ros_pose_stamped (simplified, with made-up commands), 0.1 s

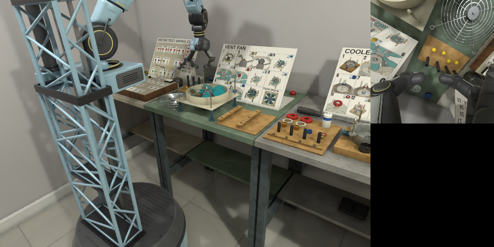R 653 -74 947, 3 2 -100, -36 93 0, 27, tips 0 -26 158, 30 124 158, 0 24 160, -30 124 157. Camera -541 -924 1322, 68 58 -45, 61 -79 -8
pose: {position: {x: 0.6529, y: -0.0739, z: 0.9471}, orientation: {x: -0.183, y: 0.983, z: 0.005, w: 0.017}}
gripper: {position: 0.0269}
thumb: {thumb_x: 0.0000, thumb_y: -0.0264, thumb_z: 0.1581}
index: {index_x: 0.0303, index_y: 0.1239, index_z: 0.1578}
middle: {middle_x: 0.0000, middle_y: 0.0238, middle_z: 0.1603}
ring: {ring_x: -0.0303, ring_y: 0.1244, ring_z: 0.1569}

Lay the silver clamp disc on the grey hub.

pose: {position: {x: 0.7089, y: -0.0606, z: 0.9299}, orientation: {x: -0.230, y: 0.973, z: 0.007, w: 0.023}}
thumb: {thumb_x: 0.0000, thumb_y: -0.0263, thumb_z: 0.1581}
index: {index_x: 0.0303, index_y: 0.1263, index_z: 0.1555}
middle: {middle_x: 0.0000, middle_y: 0.0239, middle_z: 0.1602}
